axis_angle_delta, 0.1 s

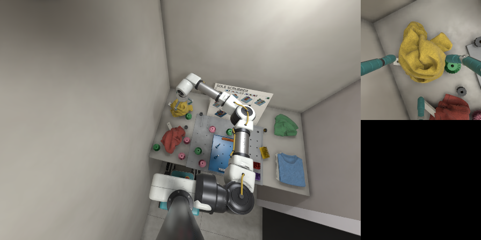R 613 98 943, 22 10 -97, -80 -56 -24, 111, tips 0 -62 199, 53 31 199, -54 31 200. Base. Camera 45 6 1920, 40 7 -92, 16 -99 0

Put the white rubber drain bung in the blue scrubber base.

position: 0.4 0.1 -1.5; gripper: 11.1; thumb: 0.0 0.0 0.0; index: 0.0 0.0 0.0; middle: 0.0 0.0 0.0
base: 0.0 0.0 0.0
